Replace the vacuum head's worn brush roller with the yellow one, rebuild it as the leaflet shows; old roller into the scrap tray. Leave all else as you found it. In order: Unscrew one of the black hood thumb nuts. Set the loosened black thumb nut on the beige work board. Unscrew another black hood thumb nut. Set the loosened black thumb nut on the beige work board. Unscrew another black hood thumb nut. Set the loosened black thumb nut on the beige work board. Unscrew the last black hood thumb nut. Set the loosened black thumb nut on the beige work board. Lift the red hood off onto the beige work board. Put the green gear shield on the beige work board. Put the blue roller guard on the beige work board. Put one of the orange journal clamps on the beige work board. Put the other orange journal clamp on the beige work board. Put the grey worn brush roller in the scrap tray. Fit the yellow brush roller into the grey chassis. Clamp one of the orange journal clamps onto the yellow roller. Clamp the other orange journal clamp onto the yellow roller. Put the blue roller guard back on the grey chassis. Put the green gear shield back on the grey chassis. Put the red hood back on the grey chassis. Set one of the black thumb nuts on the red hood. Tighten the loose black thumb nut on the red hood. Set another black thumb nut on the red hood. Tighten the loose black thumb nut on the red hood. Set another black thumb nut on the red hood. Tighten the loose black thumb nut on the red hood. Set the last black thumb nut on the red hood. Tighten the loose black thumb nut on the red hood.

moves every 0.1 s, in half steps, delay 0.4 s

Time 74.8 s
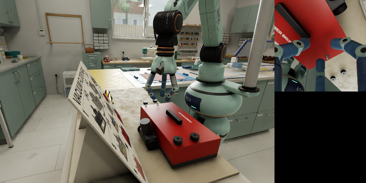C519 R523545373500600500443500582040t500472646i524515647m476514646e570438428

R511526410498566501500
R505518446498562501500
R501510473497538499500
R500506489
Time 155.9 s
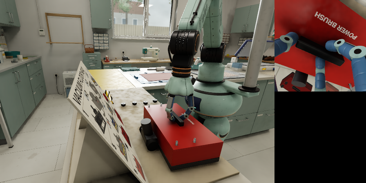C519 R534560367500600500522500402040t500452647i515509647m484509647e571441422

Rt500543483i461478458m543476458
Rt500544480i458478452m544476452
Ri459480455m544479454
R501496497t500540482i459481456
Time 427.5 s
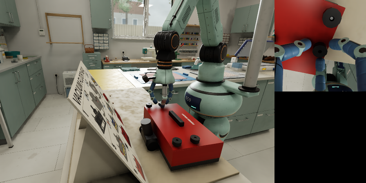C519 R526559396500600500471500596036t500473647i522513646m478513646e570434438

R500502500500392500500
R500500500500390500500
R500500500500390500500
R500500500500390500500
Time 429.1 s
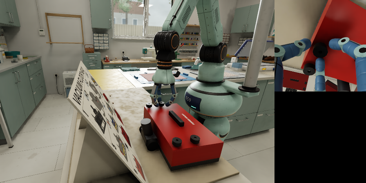C519 R526559396500600500542500409036t500474647i522513646m477513646e569434437

R500500500500392500500
R500500500500392500500
R500500500500388500500
R501500502500396500500
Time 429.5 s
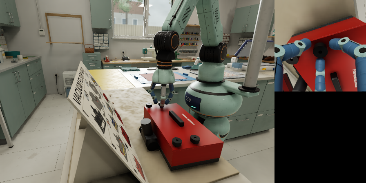C519 R526560396500600500591500460036t500474647i522513646m477513646e569434437

R501500502500438500500
hold
hold
R498500501500500500500
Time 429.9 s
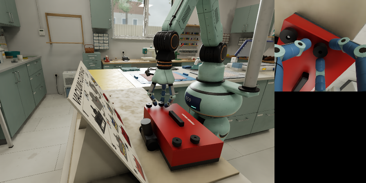C519 R526560396500600500593500537036t500474647i522513646m477513646e569434437

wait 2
Rt500506500i496498500m504498500
R501500497
R502500499500502500500t500506500i496498500m504498500
Rt500506500i496498500m504498500
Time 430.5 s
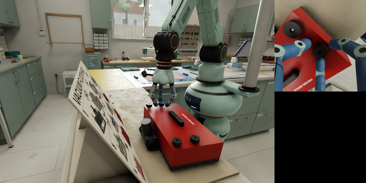C519 R526560396500600500589499546036t500474647i522513646m477513646e569434437

R500500500500504500500t500506500i496498500m504498500
R500500500500512500500t500500499i496498500m504498500
R500500500500548500500t500502499i500499500m500499500
R500500500500586500500t500508497i494496497m506495497
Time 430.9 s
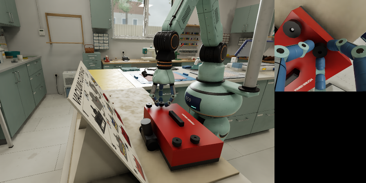C519 R526559396500600500589500545024t500481647i517510646m482510647e569434437

R500500500500604500500t500514495i488493494m512492494
R500500500500608500500t500516493i484491491m516489491
R502500499500610500500m515489491
R503500501500608500500
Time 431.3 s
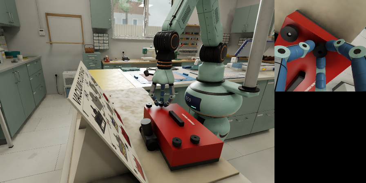C519 R526559396500600500599500512022t500482647i516509647m483511647e569434437

R502500499500610500500
R500500500500610500500
R500500500500608500500
R500500500500608500500
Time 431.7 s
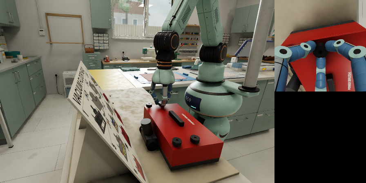C519 R526560396500600500570500428020t500483647i515509646m485510646e569434438

R500500500500608500500
R500500500499610498500
R499500498499612498500
R499500498500612500500m514488491
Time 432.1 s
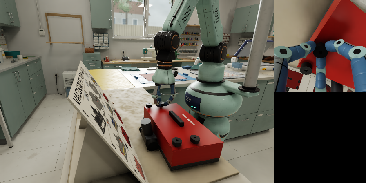C519 R526560396500600500496500400020t500483647i515509646m485510646e570434437

R500498500500608500500
R500498500500608500500
R500500500500612500500
R500500500500610500500
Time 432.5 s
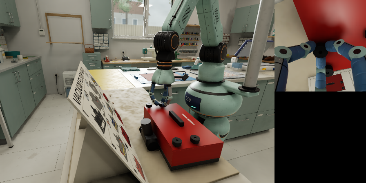C519 R526560396500600500430500429020t500483647i515509646m485510646e569434437

R500500500500608500500
R500500500500610500500
R500500500500608500500
R498500501501610502500
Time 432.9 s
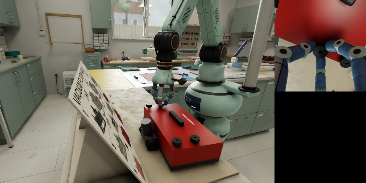C519 R526560396500600500401500512020t500483647i515509646m485510646e569434437

R498500501501610502500
R500500500500608500500
R500500500500612500500
R500500500500610500500
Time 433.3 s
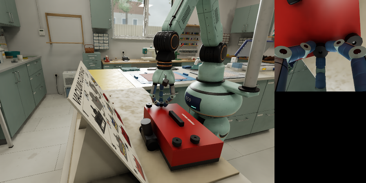C519 R526560396500600500433500574019t500483647i515509646m485510646e569434437

R501500502500610500500
R501500502500604500500
R500500500500562500500
R500500500500522500500
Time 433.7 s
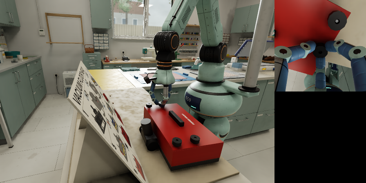C519 R526560396500600500508500600019t500483647i515509646m484510646e569434437

hold
Rm513488491
Rt500511495i488494494m510491494
Rt500504498i496498498m504497498
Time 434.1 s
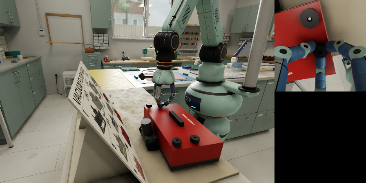C519 R526560396500600499555500584019t500483647i515509646m484510646e569434437

R500500500500498500500t500499500i501500500m499501500
R500500500500496500500t500497500i503501500m498502500
R500500500500488500500t500495500i504502500m496502500
R499500498500452500500t500491499i508504500m493504500
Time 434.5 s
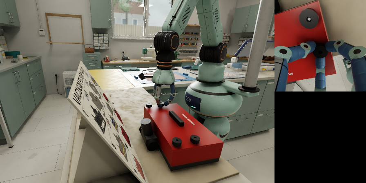C519 R526560396500600500554500584020t500483647i515509646m484510646e569434437

R499500498500414500500t500494499i505503500m496502500
R500500500500398500500
R500500500500392500500
R500498500500390500500
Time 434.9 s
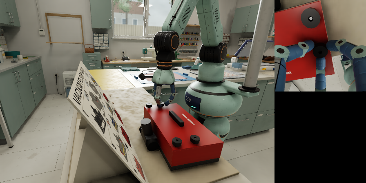C519 R526560396500600500531500595034t500475647i521512646m479513646e569434437

R500498500500390500500
R500500500500390500500
R500502500500392500500
R500500500500392500500
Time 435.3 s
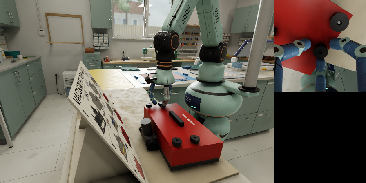C519 R526560396500600500463500593037t500474646i523513646m478513647e569434437

R500500500500390500500
R500500500500392500500
R500500500500390500500
R500500500500394500500
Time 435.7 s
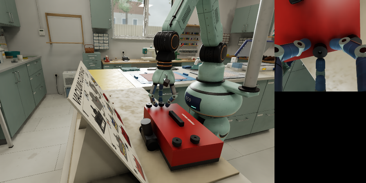C519 R526560396500600500407500536037t500474646i523513646m478513647e569434437

R500500500500392500500
R500500500500390500500
R500500500500392500500
R500500500500392500500
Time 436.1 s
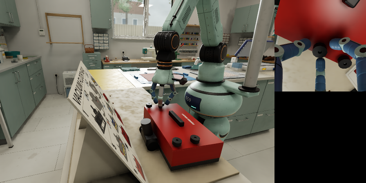C519 R526560396500600500409500458037t500474646i523513646m478513647e569434437

R500500500500398500500
R500500500500436500500
hold
R500500500502496499500
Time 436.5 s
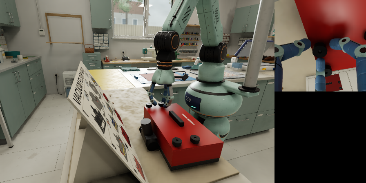C519 R526560396500600500468500405037t500474646i523513646m478513647e569434437

hold
hold
Rt500504500i496498500m504497500
hold
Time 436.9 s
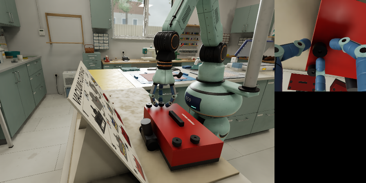C519 R526560396500600500496500400037t500474646i523513646m478513647e569434437

Rt500504500i496498500m504497500
Rt500504500i496497500m504497500
Rt500504500m504498500
Rt500504500i496497500m504498500
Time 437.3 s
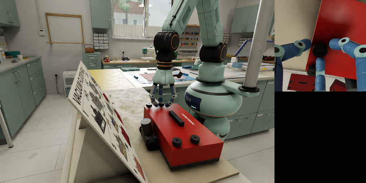C519 R526560396500600500496500400030t500477646i520512646m481511647e569434437

Rt500499500i496498500m502499500
Rt500501499i499499499m502499499
Rt500505498i495497497m506497497
Rt500505499i497498498m505497498
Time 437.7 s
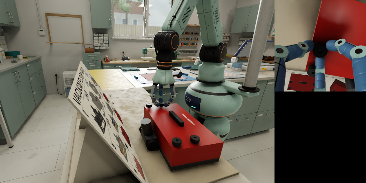C519 R526560396500600500496500400023t500479647i516509647m484509647e569434437

R500500500500508500500t500504499
R500500500500542500500
R500500500500578500500m504497498
R500500500500598500500i496499499
R500500500500600500500
R502500499500600500500i495499498
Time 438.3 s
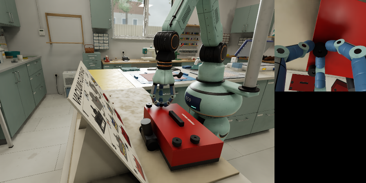C519 R526560396500600500475500403022t500480647i517509646m485509647e569434437

R502500499500598500500i495498498m504496498
R500500500500598500500m505496497
R500500500500600500500
R500500500501602502500
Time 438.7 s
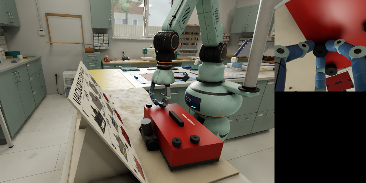C519 R526560396500600500416501446022t500481647i516509646m484510647e569434437

R500500500501602502500
R500500500498600501500
R500500500498602501500
R500500500500602500500
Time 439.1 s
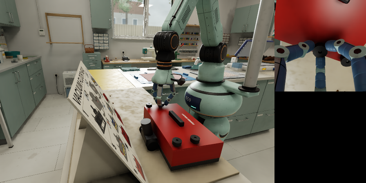C519 R526560396500600501402500517022t500481647i516509646m485509647e569434437

R500500500500600500500i495499498m504495498
R500500500500600500500
R500500500500600500500
R500500500500600500500i495502499m503494498
